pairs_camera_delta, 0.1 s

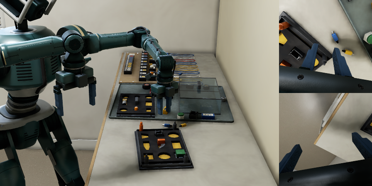R -198 42 1258, 0 93 37, 73 -25 63, 110. L 104 73 1673, 1 93 37, 80 -22 55, 33. Base. Camera 772, 0 -93 -37

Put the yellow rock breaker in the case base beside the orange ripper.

R: position x=+0 y=+0 z=+0 | L: position x=+3 y=-7 z=+19 rotation rx=+0.0 ry=-18.3 rz=-7.3 | base forward=+0 left=+0 turn_left=+0.0
